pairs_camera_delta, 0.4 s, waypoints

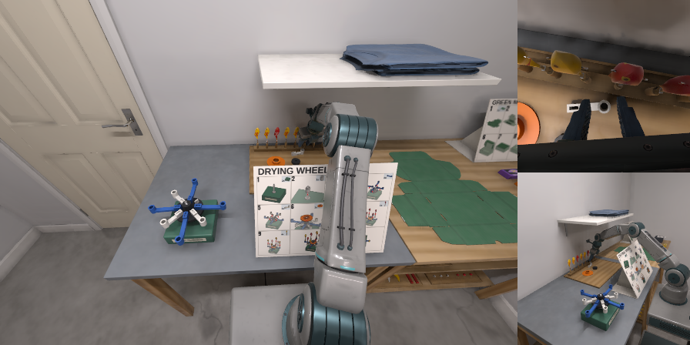R 230 -147 940, -12 38 92, 95 -22 21, 33. Base. Camera 616, 0 -72 -69

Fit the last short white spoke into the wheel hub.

position x=-1 y=+26 z=+27 rotation rx=-0.1 ry=+0.8 rz=+0.5 | base forward=+0 left=+0 turn_left=+0.0
